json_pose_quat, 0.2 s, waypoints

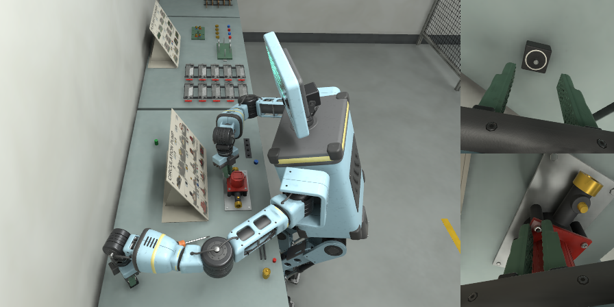R 368 11 69, -16 7 -98, -49 -87 2, 12. L 550 573 64, -1 0 -100, -82 57 1, 50. Base. Camera 88 1047 1260, 18 -69 -70, -95 -30 4
{"right": {"position": [0.368, 0.011, 0.069], "rotation": [0.012, -0.963, 0.255, 0.087], "gripper": 0.012}, "left": {"position": [0.550, 0.573, 0.064], "rotation": [0.002, 0.463, -0.887, -0.002], "gripper": 0.050}, "base": [0.000, 0.000, 0.000]}

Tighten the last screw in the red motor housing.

{"right": {"position": [0.368, 0.010, 0.069], "rotation": [0.032, -0.996, 0.017, 0.080]}, "left": {"position": [0.551, 0.573, 0.065]}}
